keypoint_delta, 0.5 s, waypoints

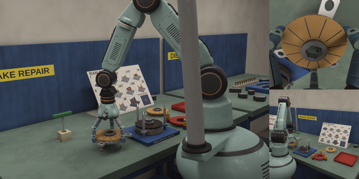R -118 436 1076, 1 100 -1, -83 1 56, 124, tips 0 -71 148, 60 34 147, -61 35 147. Base. Camera 491, -1 21 98, 100 3 0

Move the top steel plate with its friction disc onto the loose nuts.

R500531500486502508510499492t500538500i449471492m553470493 B500500500
